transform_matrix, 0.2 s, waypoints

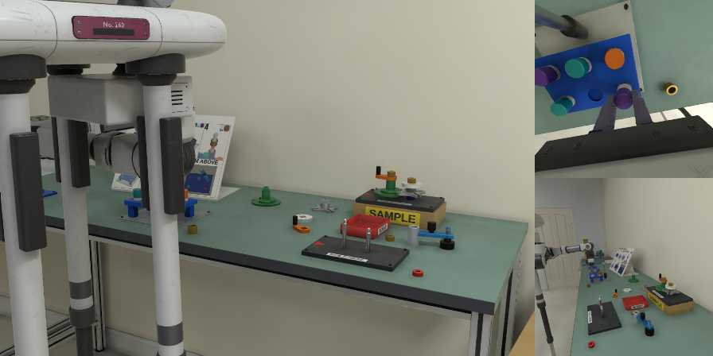R 508 318 99, 0 0 -100, 22 -97 0, 27. Base. Camera -543 -990 500, 73 65 -21, 67 -75 1
matrix: 0.974 0.225 -0.002 0.508 0.225 -0.974 -0.005 0.318 -0.003 0.004 -1.000 0.099; gripper: 0.027
base: 0.000 0.000 0.000

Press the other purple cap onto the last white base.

matrix: 0.974 0.225 -0.002 0.508 0.225 -0.974 -0.005 0.317 -0.003 0.004 -1.000 0.099; gripper: 0.000
